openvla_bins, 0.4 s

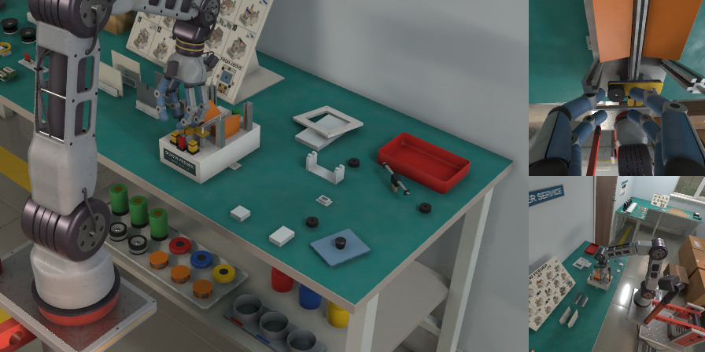R -186 -126 1815, -18 89 41, 76 39 -52, 33, tips 19 -23 147, 18 26 146, -18 23 146, -18 -23 147. Base. Camera 1100, 2 -80 -59

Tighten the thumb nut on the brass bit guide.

130 129 127 130 87 97 69 128 128 128 128 127 128 128 128 128 128 128 128 128 128 128
